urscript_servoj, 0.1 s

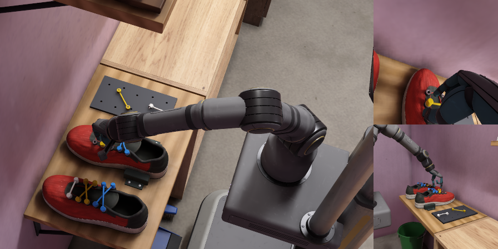R joints -55 34 -38 101 -14 33 70, 525 123 105, -6 4 -100, 82 -57 -7, 15, tips 13 25 104, 11 68 107, 5 37 62. Torso joints 458. Base. Camera 217 901 1515, 7 -54 -84, -95 -30 11
servoj([-0.9516, 0.6014, -0.6703, 1.7678, -0.2382, 0.5796, 1.2145])
rq_move(209)
set_thumb([0.013, 0.025, 0.104])
set_index([0.011, 0.068, 0.107])
set_middle([0.005, 0.037, 0.062])
set_torso([0.458])
set_base([0.000, 0.000, 0.0000])

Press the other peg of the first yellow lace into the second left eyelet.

servoj([-0.9476, 0.6029, -0.6678, 1.7623, -0.2361, 0.5820, 1.2114])
rq_move(231)
set_index([0.013, 0.054, 0.105])
set_base([0.000, 0.000, -0.0001])
